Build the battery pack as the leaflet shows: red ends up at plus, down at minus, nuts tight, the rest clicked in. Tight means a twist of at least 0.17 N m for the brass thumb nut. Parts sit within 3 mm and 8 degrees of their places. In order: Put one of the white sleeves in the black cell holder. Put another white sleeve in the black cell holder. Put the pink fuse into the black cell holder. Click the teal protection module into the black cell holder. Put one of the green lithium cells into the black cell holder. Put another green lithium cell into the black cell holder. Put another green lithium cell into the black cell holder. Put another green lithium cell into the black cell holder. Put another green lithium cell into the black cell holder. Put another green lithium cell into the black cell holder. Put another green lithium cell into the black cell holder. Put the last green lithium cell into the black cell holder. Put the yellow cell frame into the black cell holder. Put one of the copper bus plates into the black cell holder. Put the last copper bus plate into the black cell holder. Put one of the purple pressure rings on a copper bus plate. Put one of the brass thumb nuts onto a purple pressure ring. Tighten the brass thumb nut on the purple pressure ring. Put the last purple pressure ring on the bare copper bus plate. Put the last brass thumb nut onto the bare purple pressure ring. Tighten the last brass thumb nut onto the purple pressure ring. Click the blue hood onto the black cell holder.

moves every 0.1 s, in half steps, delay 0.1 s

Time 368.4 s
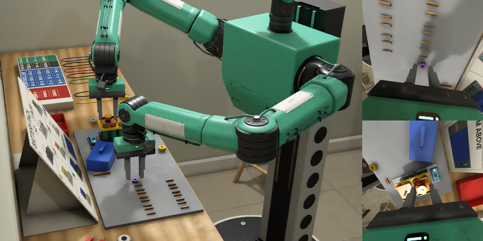C528 R447701645501600500402500479036e451614733 L473719588500600500405500468028e551655538

R504498501500488502500
hold
hold
R502498500
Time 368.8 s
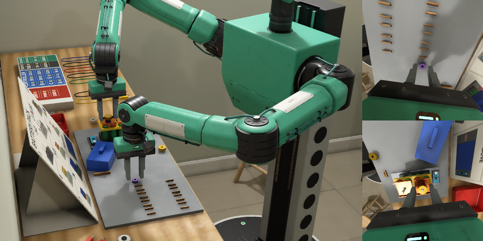C528 R447701645500600500407500464036e451614733 L473719588500600500405500468028e551655538

hold
R502498500
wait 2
R504498499500500500496
hold
R502498500500500500496
